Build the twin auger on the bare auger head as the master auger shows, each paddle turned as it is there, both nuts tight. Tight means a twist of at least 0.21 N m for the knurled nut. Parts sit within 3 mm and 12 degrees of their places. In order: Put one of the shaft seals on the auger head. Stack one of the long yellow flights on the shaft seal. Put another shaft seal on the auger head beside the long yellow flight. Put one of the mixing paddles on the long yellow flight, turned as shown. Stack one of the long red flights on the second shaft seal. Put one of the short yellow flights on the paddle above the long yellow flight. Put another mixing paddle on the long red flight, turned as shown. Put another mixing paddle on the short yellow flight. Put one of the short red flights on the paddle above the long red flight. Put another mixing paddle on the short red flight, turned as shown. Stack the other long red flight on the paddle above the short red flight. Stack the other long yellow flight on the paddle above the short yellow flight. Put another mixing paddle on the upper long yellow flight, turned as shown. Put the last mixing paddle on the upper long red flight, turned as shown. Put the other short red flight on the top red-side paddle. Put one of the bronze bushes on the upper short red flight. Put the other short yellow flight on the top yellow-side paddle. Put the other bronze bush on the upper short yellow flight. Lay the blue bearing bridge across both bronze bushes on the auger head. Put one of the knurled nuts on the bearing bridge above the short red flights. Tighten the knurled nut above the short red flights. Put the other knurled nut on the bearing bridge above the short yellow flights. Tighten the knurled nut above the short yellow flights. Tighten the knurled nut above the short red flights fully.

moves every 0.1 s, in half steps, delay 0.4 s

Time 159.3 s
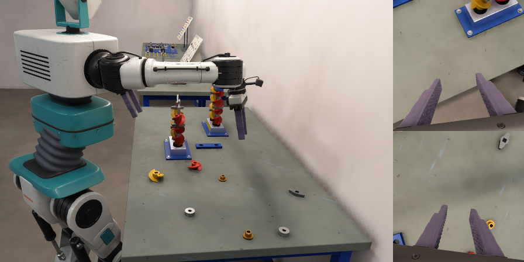C522 R554626541521597493469500405044e524549473 L437634621542591493484500401067e336556631

R566528433494514491500
R566532433494514491500
R567536434497516491500e501510499
R566540435497516491500e503512509
R563544441494514491500
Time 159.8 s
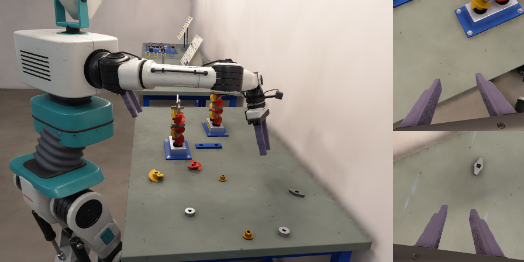C522 R572632524527595487456500410044e523552465 L437634621542591493484500401067e336556631

R557550447494514491500
R546546461496510493500
R531536475497506494500
R516518490
hold
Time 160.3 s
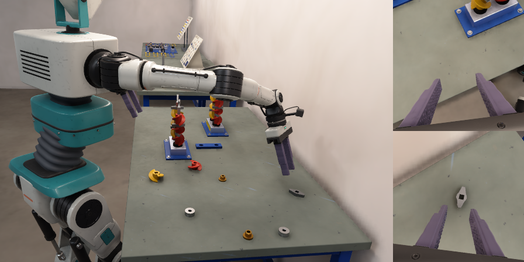C522 R590643505531593478443500418044e523556466 L437634621542591493484500401067e336556631

R499500501
hold
R500504500
R500518500
R499532501500502500500
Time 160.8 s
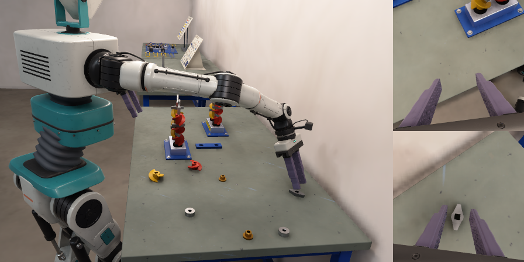C522 R599652497533591473438500422044e523561471 L437634621542591493484500401067e336556631

R500538500
R500534500
R500520500
hold
hold
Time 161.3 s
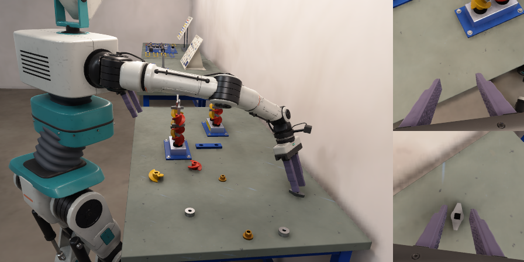C522 R599655497533590473437500422044e523563472 L437634621542591493484500401067e336556631

R500502500501500501471
hold
R500502500500500500500
hold
hold
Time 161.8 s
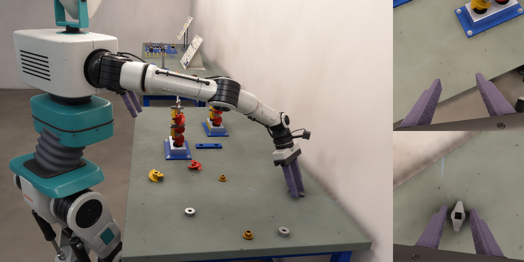C522 R599660497533590473437500422043e523565474 L437634621542591493484500401067e336556631

hold
hold
hold
R490486510500494500500
R477468520500484500500
R467452529500476500500
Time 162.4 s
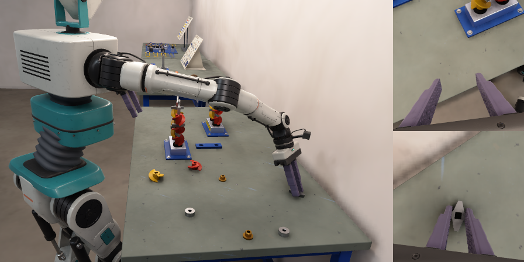C522 R599660497533591474437500422026e523565474 L437634621542591493484500401067e336556631

R459448535500468500500
R454450536500464500500
R453452538499464501500
R450454541500464503500
R447458541500464503500e493482467
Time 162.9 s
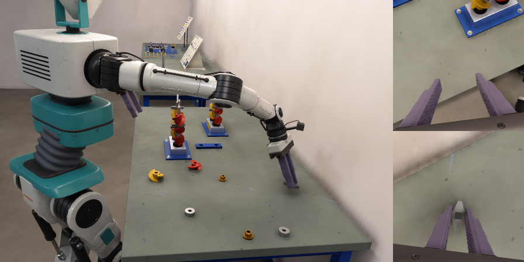C522 R595654501536591477446500416026e523561467 L437634621542591493484500401067e336556631

R449458539500464500500e493484470
R447458541500466500500e490490476
R447460541500466500500e489492477
R446460542501464501500
R445462541500464503500
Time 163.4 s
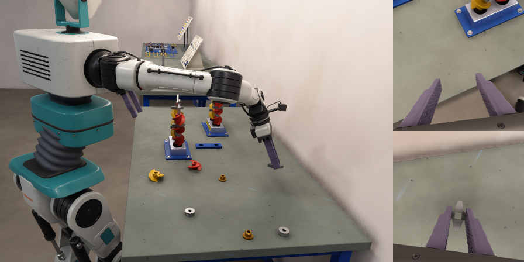C522 R579639513542591493483500402026e520555455 L437634621542591493484500401067e336556631

R445462541499464501500
R445462541500464500500
R443462542500464500500
R442464541500464500500
R442464541499464501500
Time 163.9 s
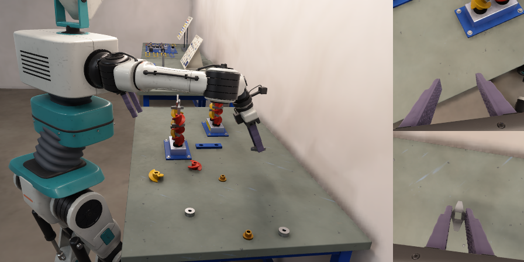C522 R564628524542591507517500401026e518552448 L437634621542591493484500401067e336556631

R442464541500466503500
R440466542501464501500
R440466542500464500500e503482509
R440466542500464500500e506484514
R439464543501464501500e506490517
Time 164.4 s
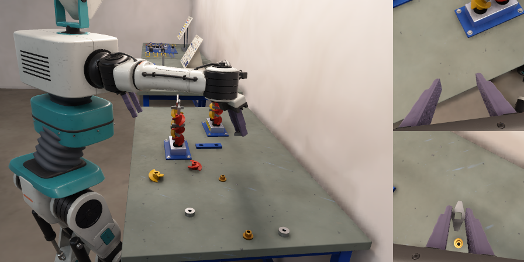C522 R548618536537591521550499413026e517551447 L437634621542591493484500401067e336556631

R437468539500464503500e506486517
R439468541500464500500
R437468542500464500500
R436470541500464500500
R436472541501464501500
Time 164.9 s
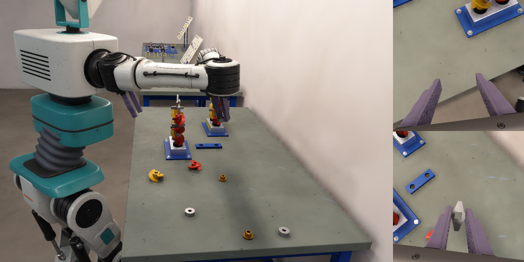C522 R533609546529591531574500433026e518548450 L437634621542591493484500401067e336556631

R436474541501464501500
R436476541500464500500
R435478542500464500500e505476542
R432482542501464501500
R432486542501464501500
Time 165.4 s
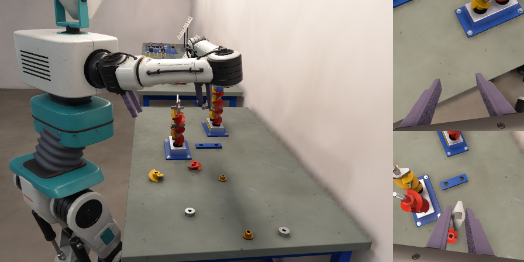C522 R513600559515591540594500466026e521544458 L437634621542591493484500401067e336556631

R436494541500466500500
R447500535500472500500
R462504524501480501500
R482504510501490501500
hold
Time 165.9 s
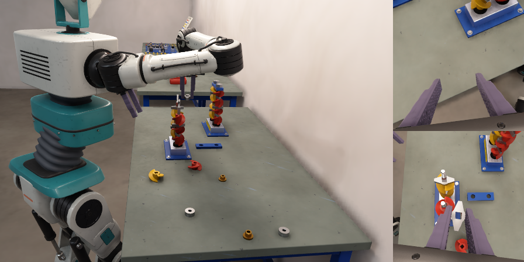C522 R495595570500591542600500500026e522539471 L437634621542591493484500401067e336556631

R500500500
hold
hold
R500504500
R499510501
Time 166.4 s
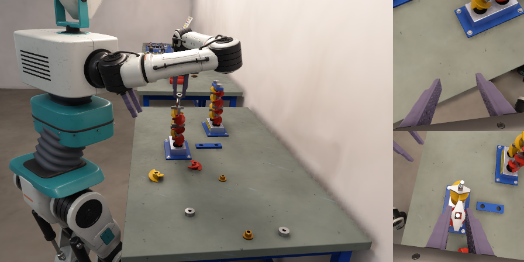C522 R488596575495591542599500513026e522538478 L437634621542591493484500401067e336556631

R499514501
R501518501
R501528499
R500536500e501506499
R500536500
R500534500
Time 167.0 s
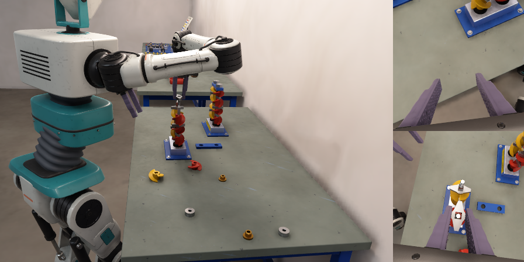C522 R488598575495591542599500513026e523539478 L437634621542591493484500401067e336556631

R500538500
R500538500
R500530500
R500520500500500500513
R500510500
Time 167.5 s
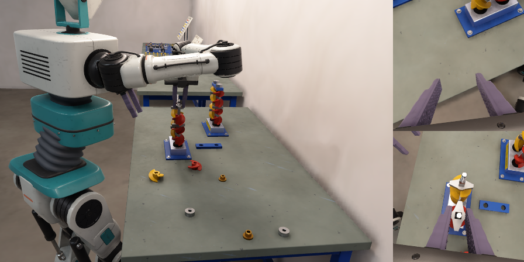C522 R488607575495591542599500513026e523542479 L437634621542591493484500401067e336556631

R500504500
hold
hold
hold
hold
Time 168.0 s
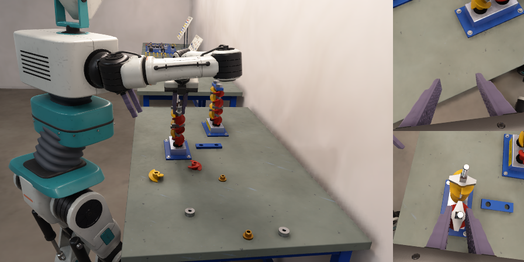C522 R488614575495591542599500512026e524545479 L437634621542591493484500401067e336556631

hold
R504496473 L517502480500502497505
R509492444500500500497 L534506458499502496500
R518496421 L546508438500502494500
R526504407 L553508425500502492500
R533512403499498501500 L553506420497500491500e558512505
R536516403 L546504416497500491500e558512502
